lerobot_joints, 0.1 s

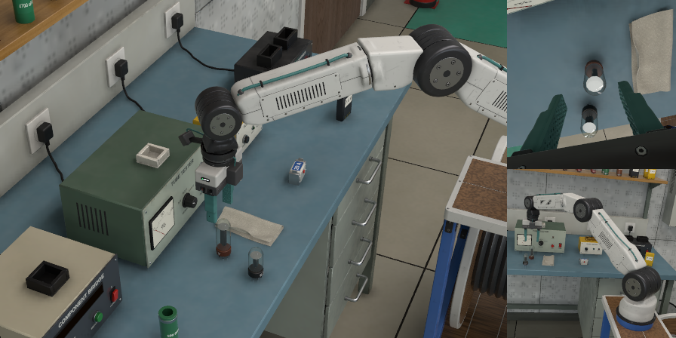R joints 52 50 53 0 77 40, 722 -647 130, 0 0 -100, -100 2 0, 58. Camera 1913 -39 1199, -74 -33 -59, -41 91 1
{"j1.pos": 51.7, "j2.pos": 50.4, "j3.pos": 52.9, "j4.pos": -0.1, "j5.pos": 76.6, "j6.pos": 39.5, "grip.pos": 53}

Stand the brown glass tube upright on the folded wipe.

{"j1.pos": 51.7, "j2.pos": 50.4, "j3.pos": 53.8, "j4.pos": 0.0, "j5.pos": 75.6, "j6.pos": 39.5, "grip.pos": 53}
